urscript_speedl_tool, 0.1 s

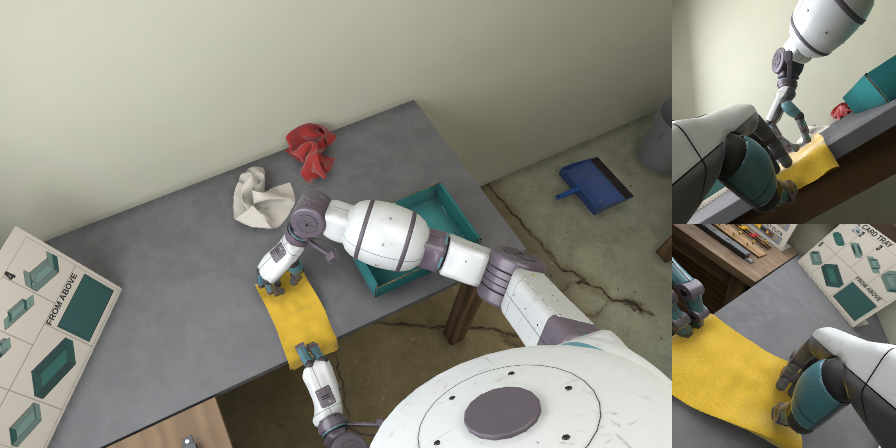R -170 1245 582, 6 100 3, -90 7 -43, 19, tips 22 39 154, 30 77 154, 6 78 155. L -105 1264 401, -33 64 69, 27 77 -58, 18, tips 22 -37 153, 30 -76 155, 6 -76 154. Base. Camera 2007, -3 85 52, 100 4 0

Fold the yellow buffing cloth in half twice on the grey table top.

speedl(in_tool([0.000, 0.000, 0.000, 0.00, 0.00, 0.00]), a=5) # right
rq_move(214) # right
set_thumb([0.000, 0.000, 0.000]) # right
set_index([-0.006, 0.006, -0.009]) # right
set_middle([0.000, 0.000, 0.000]) # right
speedl(in_tool([-0.003, -0.024, -0.012, 0.00, 0.00, 0.00]), a=5) # left
rq_move(225) # left
set_thumb([0.001, -0.029, 0.000]) # left
set_index([0.000, 0.033, 0.000]) # left
set_middle([0.000, 0.037, 0.000]) # left
set_base([0.000, 0.000, 0.00])
